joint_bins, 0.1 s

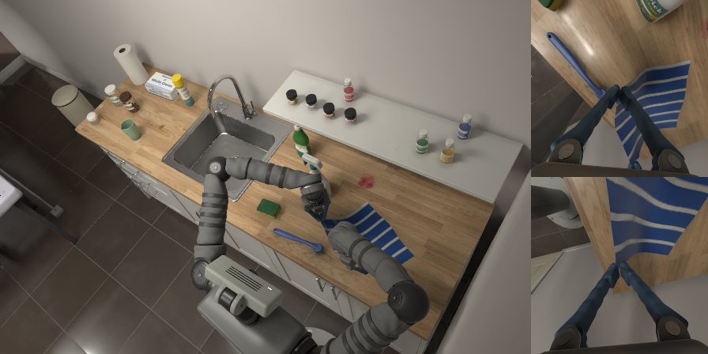R joints 136 22 -126 121 139 -84 11, 415 -132 1059, 9 -22 -97, 100 6 8, 1. L joints 121 32 -115 106 -94 91 93, 489 127 1057, 1 0 -100, 81 -59 1, 1. Camera 1 -478 2527, 28 51 -81, 65 -73 -23

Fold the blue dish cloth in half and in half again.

129 128 126 125 129 128 134 0 128 125 128 122 128 130 135 10
